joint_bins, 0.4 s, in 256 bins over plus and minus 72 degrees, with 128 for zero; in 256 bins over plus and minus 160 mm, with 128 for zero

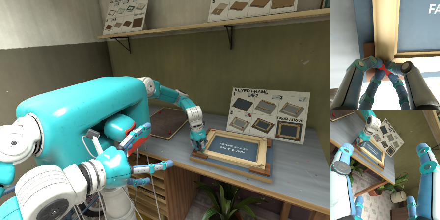R joints 26 55 -11 140 98 -49 71, 330 -109 356, 19 95 -24, 98 -17 7, 126, tips 0 -73 123, 72 0 123, 0 72 123, -72 0 123. L joints 10 64 -29 134 -130 98 99, 301 358 61, 11 12 -99, 69 70 16, 3, tips 0 9 123, 15 0 123, 0 -8 123, -17 0 122. Torso joints 542. Base. Camera 569 -379 620, -50 78 -39, 86 51 -8

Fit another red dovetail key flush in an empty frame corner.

128 128 128 128 128 128 128 255 128 128 128 128 128 128 128 128 128 128 128 128 128 129 134 119 145 124 119 0 128 128 128 128 128 128 128 128 128 128 128 128 128 128 128 128
